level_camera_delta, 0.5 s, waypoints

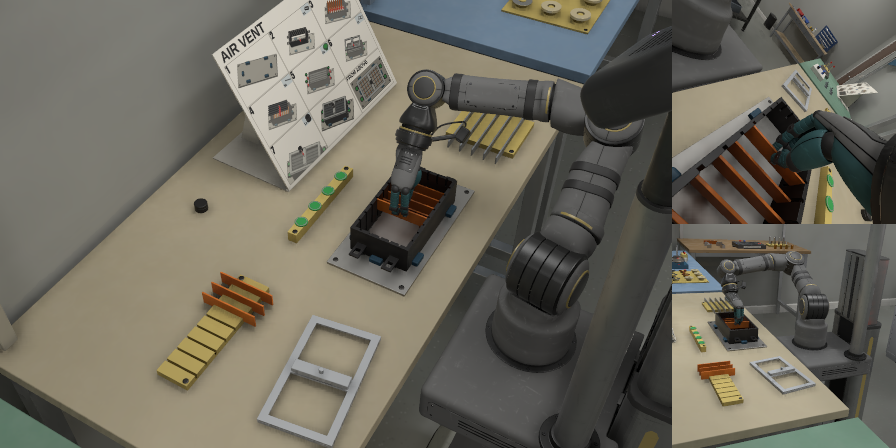R 104 1004 1026, -4 100 -2, -44 -4 -90, 0, tips 13 35 105, 20 46 105, 5 44 105. Base. Camera 1922, -1 71 70, 100 2 0

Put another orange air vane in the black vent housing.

R500516500499500500502t500498500i500502500m500503500
